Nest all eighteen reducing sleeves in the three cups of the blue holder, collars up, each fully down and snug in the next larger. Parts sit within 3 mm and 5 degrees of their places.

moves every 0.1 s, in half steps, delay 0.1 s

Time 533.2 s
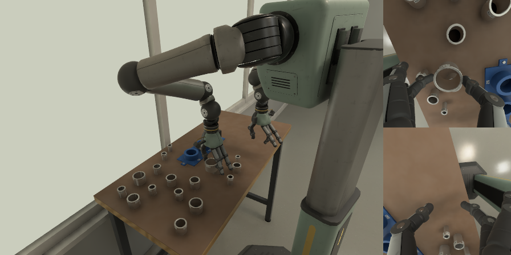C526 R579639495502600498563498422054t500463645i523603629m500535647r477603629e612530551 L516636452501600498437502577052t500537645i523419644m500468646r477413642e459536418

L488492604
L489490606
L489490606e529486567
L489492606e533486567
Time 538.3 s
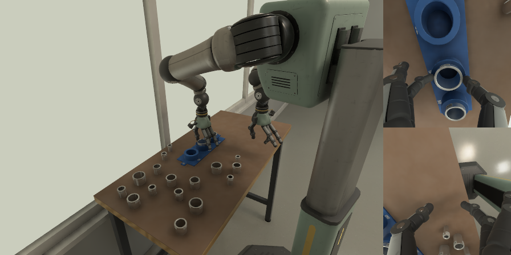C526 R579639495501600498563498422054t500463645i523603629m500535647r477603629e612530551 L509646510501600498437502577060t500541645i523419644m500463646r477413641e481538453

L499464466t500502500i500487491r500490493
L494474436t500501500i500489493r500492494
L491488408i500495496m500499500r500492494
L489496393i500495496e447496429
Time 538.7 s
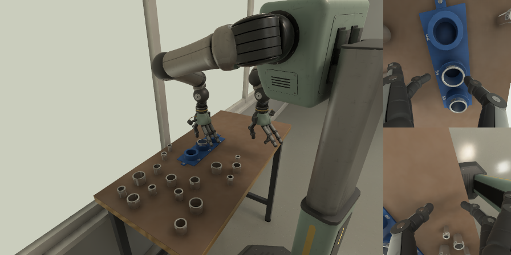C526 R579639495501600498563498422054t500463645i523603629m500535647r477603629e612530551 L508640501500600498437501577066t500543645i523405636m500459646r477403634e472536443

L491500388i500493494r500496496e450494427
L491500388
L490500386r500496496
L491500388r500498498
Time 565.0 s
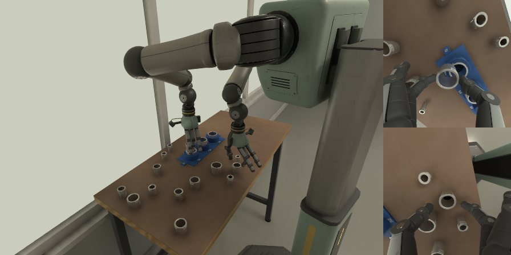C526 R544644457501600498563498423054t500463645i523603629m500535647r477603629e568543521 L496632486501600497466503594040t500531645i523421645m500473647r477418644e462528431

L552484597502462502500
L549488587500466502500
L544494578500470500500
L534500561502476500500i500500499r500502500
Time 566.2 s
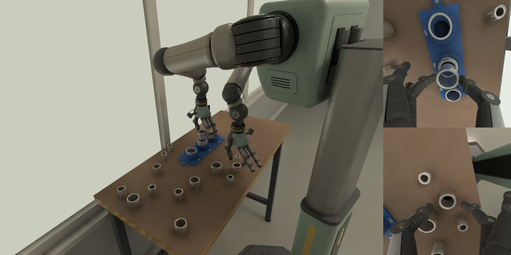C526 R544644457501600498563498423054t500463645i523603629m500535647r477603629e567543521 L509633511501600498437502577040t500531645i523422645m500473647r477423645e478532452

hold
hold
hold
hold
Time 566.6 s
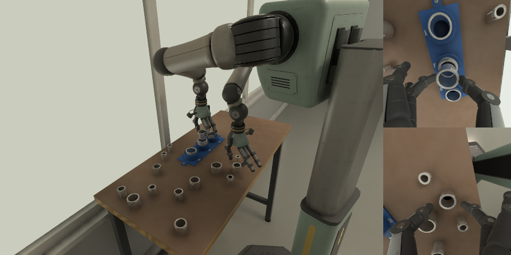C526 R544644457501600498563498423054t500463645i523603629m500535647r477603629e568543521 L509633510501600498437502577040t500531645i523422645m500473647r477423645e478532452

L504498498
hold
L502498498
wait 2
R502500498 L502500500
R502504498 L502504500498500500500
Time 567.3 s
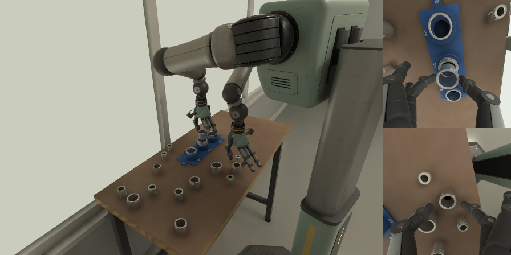C526 R544644457501600498563498423054t500463645i523603629m500535647r477603629e567543521 L509633510501600498437502577040t500531645i523422645m500473647r477423645e478532452

R502506498 L502506500
R502508498t500502500m500498500 L502508500
R502512498t500504499i500499501m500494499r500499501 L502510500
R502514498t500501500i500500501m500498500r500500501 L502512498
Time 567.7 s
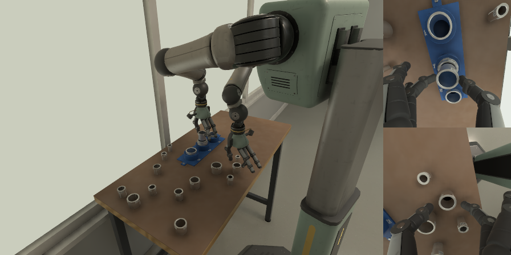C526 R544646457501600498563498423053t500464645i523603629m500534647r477603629e568545520 L509635511501600497437503577040t500531645i523422645m500473647r477423645e479534453

R502514498t500501500m500498500 L502514498
R502512498t500505500i500498502m500494499r500498502 L502516498
R502508498t500501500i500499500m500499500r500499500 L502518500
R502506500t500504500i500501499m500496500r500501499 L502516500
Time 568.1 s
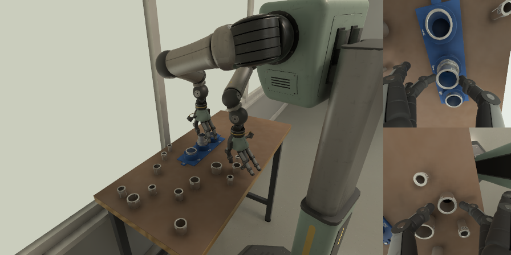C526 R544649456501600498563498423045t500467645i523601630m500529646r477601630e568546519 L509639511501600497437503577040t500531645i523422645m500473647r477423645e480536453

Rt500505500m500496500 L502514498
L502510498
R502498498t500505500m500501500
Rt500505500
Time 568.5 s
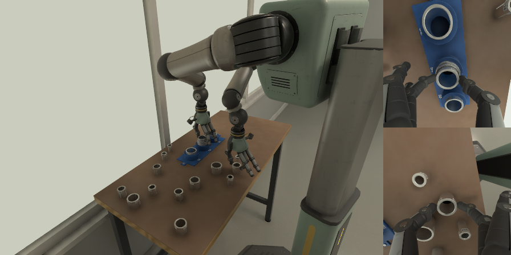C526 R544650456501600498563498423038t500471645i523601631m500527646r477601631e568546519 L509642511501600497437503577040t500531645i523422645m500473647r477423645e481537453

Rt500503499i500501499m500495499r500501499
Rt500505498i500499501m500488497r500499501
Rt500508498i500495504m500483496r500495504
Ri500493506r500493506
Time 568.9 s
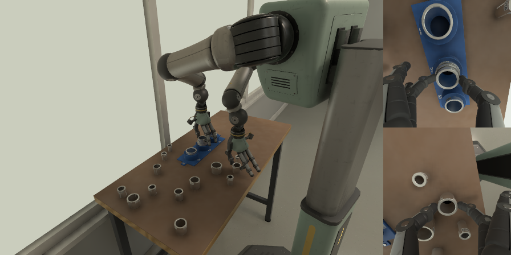C526 R544650456501600498563498423036t500472645i523600632m500526646r477600632e568547519 L509642511501600497437503577040t500531645i523422645m500473647r477423645e481537453

R502492500t500510497i500493506r500493506 L502500500t500495499m500508498
R502480500i500494505r500494505 Lt500499500m500501500
R500462502i500495504r500495504 L502500498t500501500m500499500
R495442509 Lt500501500
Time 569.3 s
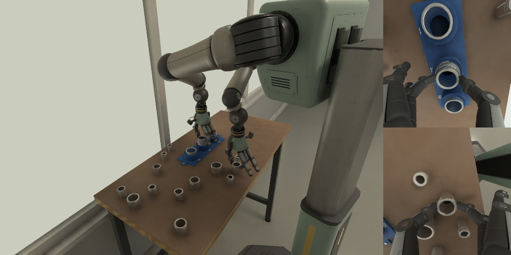C526 R544647457501600498563498423035t500473644i523592638m500525646r477592638e568544520 L509642511501600497437503577042t500531645i523422645m500471647r477423645e481538453

R483438526 Lt500501500m500500499
R469448547 Lt500501500i500498499m500499500r500498499
R471464547 L502492500t500505500i500496498m500494500r500495498
R485482526 L502480500t500508499i500488494m500493500r500486493
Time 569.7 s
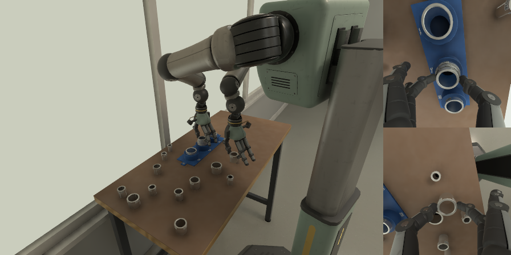C526 R539636464501600498563498423035t500473644i523588641m500525646r477588641e569536526 L509642511501600497437503577045t500533645i523421644m500470647r477422644e481537453

L499470494t500503500i500488493m500497500r500485492
L494466484t500504500i500487492m500496500r500485490
L481470468500502500500t500504500i500489493m500496500r500489492
L464482447t500503500i500492494r500492494
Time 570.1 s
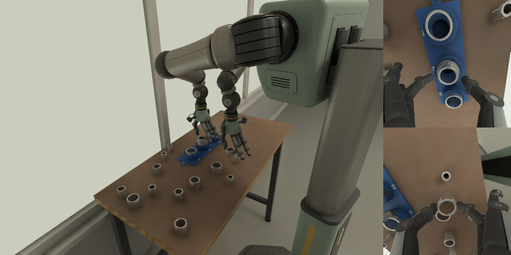C526 R538635466501600498563498423034t500473644i523588641m500525646r477588641e569535526 L508636509501600498437502578056t500538645i523407636m500465647r477405635e476534449

L453494428500504500500i500493495m500497500r500495496
L443500415500504500500r500497497e444488425
R488494519e503486508 L441504412500504500500i500496497e448486421
R465486554e510472519 L443504413500504500500
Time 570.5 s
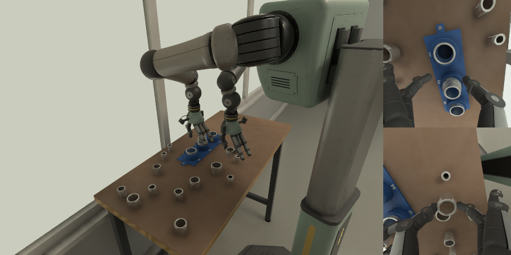C526 R538635466501600498564498423034t500473644i523588641m500525646r477588641e569534527 L496635493501600498439502579061t500540645i523398630m500461647r477399630e464531434

R448480582 L443504413500504500500
R443480590 L443504413500504500500
R445480588 L445504415500506500500
R444480586 L445504415
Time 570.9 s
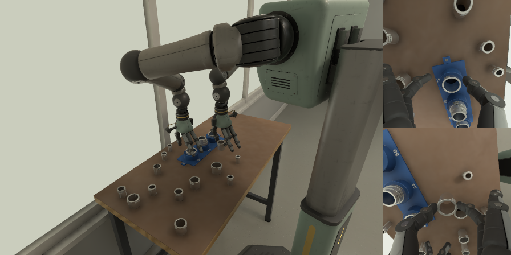C526 R526631483502600498563497423034t500473644i523588641m500525646r477588641e573528532 L483637475501600499441502581062t500540645i523397629m500461647r477398629e456529414

R443478588 L443502411498504500500
R446480584 L443504413498504500500
R453486575 L443504415500504500500
R462492564 L443504413500504500500e496480418
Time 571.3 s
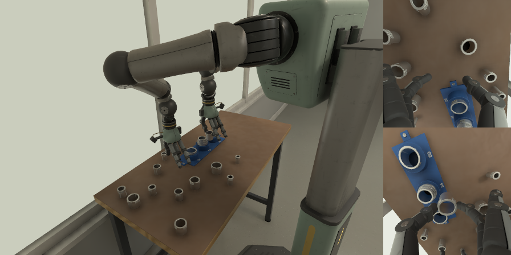C526 R514627502501600498563497423034t500473644i523588641m500525646r477588641e573524532 L470638456501600498444502583062t500540645i523397629m500461647r477398629e453527394

R476500543e487494487 L445502415500504500500e500484424
R488508525 L443502415500504500500e506488423
R497510508 L443504413500504500500
R504508500 L443502413500504500500
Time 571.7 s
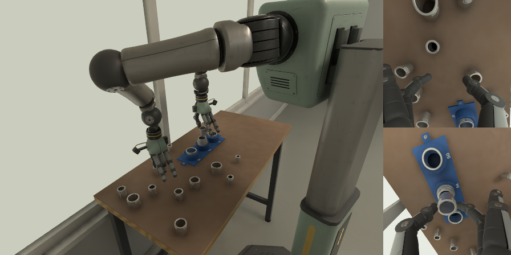C526 R509629510502600498563497423034t500473644i523588641m500525646r477588641e571523531 L456639437501600498447502585062t500540645i523397629m500461647r477398629e454524376

L445502415500504500500
R504498500 L445504417500504500500
L450506425500504500500
L460508438
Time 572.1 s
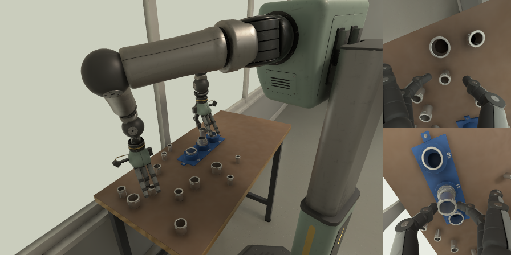C526 R509629510501600498563498423034t500473644i523588641m500525646r477588641e571524531 L443640419501600498450502586062t500540645i523397629m500461647r477398629e458522362

L473512456500502502500
L487516475
L497512490
L500504498
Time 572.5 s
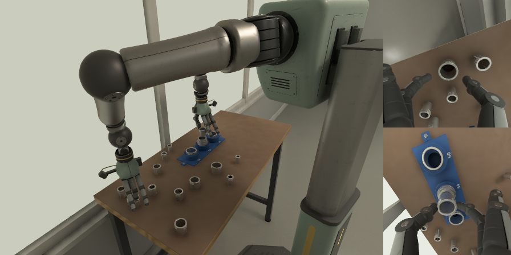C526 R508629510501600498563498423034t500473644i523588641m500525646r477588641e571524531 L438644411501600498451502587062t500540645i523397629m500461647r477398629e459523360

hold
hold
L504498500
hold
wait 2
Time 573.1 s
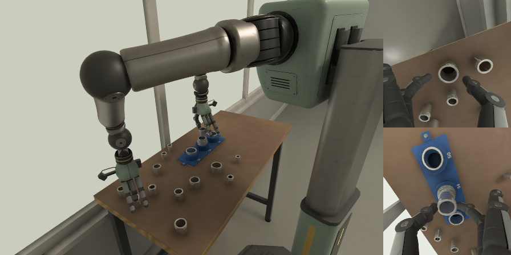C526 R508629510501600498563498423034t500473644i523588641m500525646r477588641e571524531 L438644411501600498451502587062t500540645i523397629m500461647r477398629e459523360

hold
L504498502
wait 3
R502500498498500502500
R500502498496500504500t500508498i500501499m500485495r500501499
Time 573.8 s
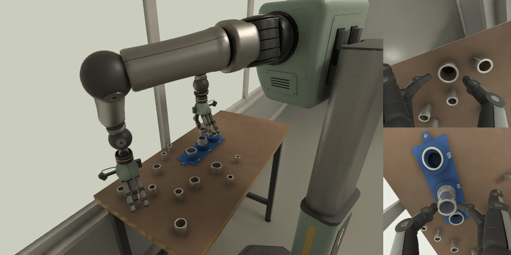C526 R508629510501600498563498423034t500473644i523588641m500525646r477588641e572524531 L438644411501600498451502587062t500540645i523397629m500461647r477398629e459523360

R500504498496500504500
R500506498496500504500 L502500500
R502510500 L502506500
R504512500 L502510500t500499500m500501500
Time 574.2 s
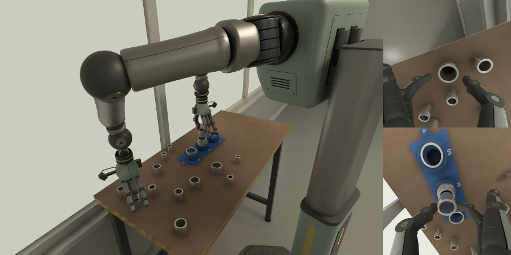C526 R508631510498600495564498423034t500473644i523585643m500525646r477585643e573525532 L438645411501600498451502587062t500540645i523397629m500461647r477398629e458523360

R502512500 L502512500t500497499i500501501m500505499r500501501
R502512500 L502512500t500499500i500501500m500501500r500499500
R504514500 L502512500t500499500m500502500
R504516500 L504512500t500495500i500501501m500507500r500502502
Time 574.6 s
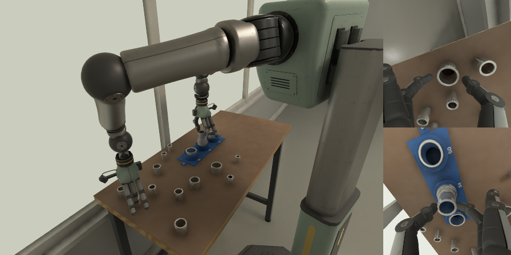C526 R508634510498600495564497423034t500473644i523585643m500525646r477585643e572528531 L437648412501600498451502587058t500539645i523399631m500463646r477397629e458525362

R504518500 L504508500t500497500i500497497m500503500r500501500
R504518500 L502504500t500495500m500505500
R502514500 Lt500495500m500505500
R502510500 Lt500495500i500497497
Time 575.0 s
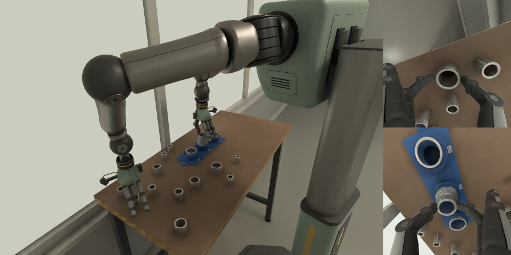C526 R508639510498600495564497423034t500473644i523585643m500525646r477585643e572530530 L438650412501600498451502587050t500535645i523401632m500468646r477399629e458525363

R504504500 Lt500495500m500505500r500499500
Lt500499500m500502500
Lt500495499i500498498m500508498r500501501
Lt500492498i500501501m500513496r500506505
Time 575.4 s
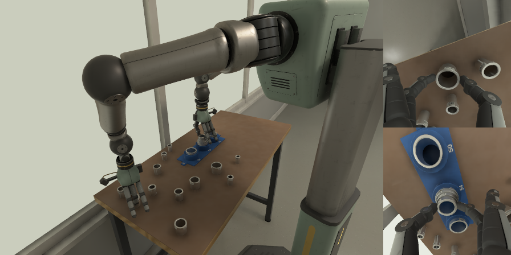C526 R508640510498600495564497423034t500473644i523585643m500525646r477585643e572531530 L437650412501600498451502587045t500533645i523401632m500471647r477397629e458525363

Rt500507499i500503498m500489497r500503498 Lt500490498i500504503m500515496r500506505
R504498500t500502499i500501499m500496499r500501499 L504486500t500489498i500506504m500515496r500506505
R504500500t500499500i500501500m500501500r500501500 L504470502i500506504r500506505
L507448505t500490498i500507504r500506505e501478490
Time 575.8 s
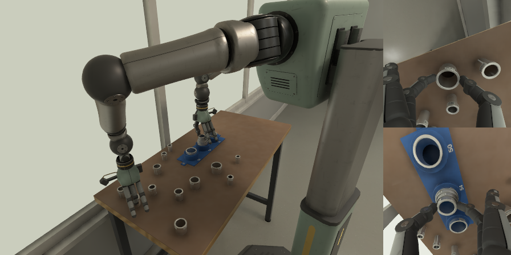C526 R508640510498600495564497423036t500472645i523583644m500526646r477583644e572531530 L438649412501600498451502587042t500532645i523407637m500472646r477404634e458524362

Rt500499500i500502499m500501500r500502499 L513432513i500507504r500507505
Rt500499500 L525436532i500507504r500507504
R504496500t500497500i500502499m500503500r500502499 L539450550498498500500i500507504
R502486500t500494500i500507495m500505500r500507495 L551468569498496498500i500507504r500505503
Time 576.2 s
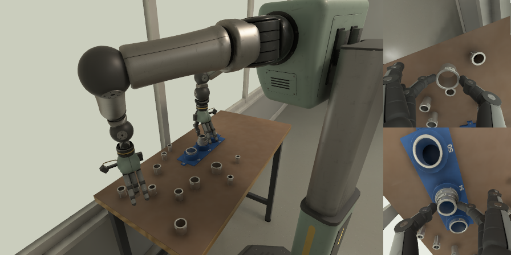C526 R508640510498600495564498423039t500471645i523585642m500527646r477585642e572531530 L441636416500600499451501587042t500532645i523415641m500472646r477412640e458520361

R504474500t500497500i500508495m500502500r500508495 L559482582500496500500i500506503r500507504
R512466495t500496500i500506496m500504500r500506496 L563490586500496500500
R523462486t500494500i500510493m500506500r500510493 L563488586
R547474467t500491500i500506495m500509500r500506495 L565488584500498500500e483502586
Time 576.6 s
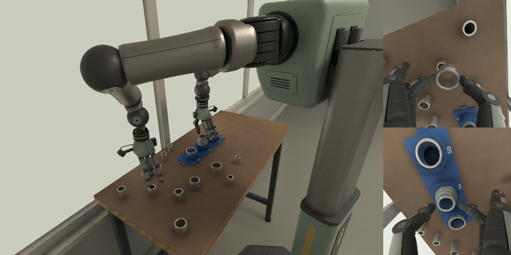C526 R509634509498600495564498423047t500466645i523592638m500531646r477592638e574527533 L454633434501600498448502585042t500532645i523421645m500472646r477418644e454522374

R569492449502500498500m500508500 L565490586500496500500
R582506441i500504497r500504497e522506516 L565488588i500501500r500502501
R586512439502500498500i500505496r500505496 L565490586500496500500
R590514435 L563490588
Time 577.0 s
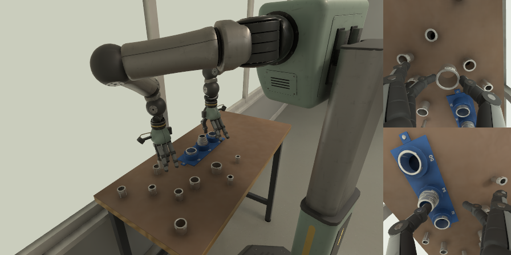C526 R523633498499600497564498423063t500459645i523595636m500539646r477595636e580528537 L467631453501600498446502584042t500532645i523422645m500472646r477420644e452523394

R590514435500500498500i500504497r500504497 L563490586500496500500
R588514437500500496500i500504497r500504497 L563488586
R584514439502500496500i500504497r500504497 L563490584502496500500
R575512444i500504496r500504496e499522494 L565490586502496500500
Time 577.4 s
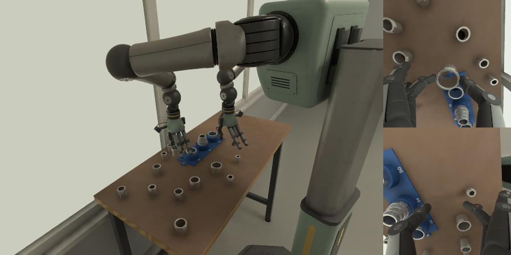C526 R542637484500600497563498423064t500458645i523599632m500540646r477599632e583533538 L481629472501600498444502583042t500532645i523422645m500472646r477421645e456525415

R562510456i500503497r500503497e497516492 L563490584
R545508467 L565488588500498500500
R526506483 L563488586500496500500e546500594
R513504491 L563488586500496500500e552488593
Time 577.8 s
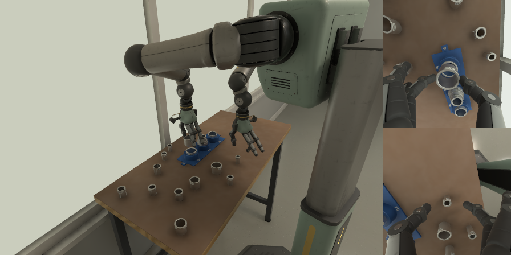C526 R554639476501600498564498423064t500458645i523602629m500540646r477602629e583536537 L495627490502600498442503581042t500532645i523422645m500472646r477421645e464527435

R508502495 L563488586502496502500e557480591
L565490586502496502500e565486588
L563490584500496500500
L565488586500496500500e581492580
